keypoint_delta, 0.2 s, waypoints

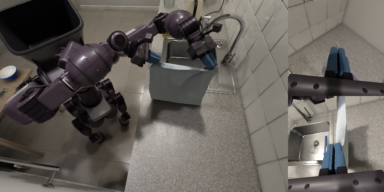R 22 459 475, 83 55 1, -6 11 -99, 2. L 238 455 429, 46 41 -79, -86 1 -50, 2. Camera 1749, -5 84 54, 100 6 0

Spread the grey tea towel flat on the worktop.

R498533476494512479485514471 L495532461499517509491516504
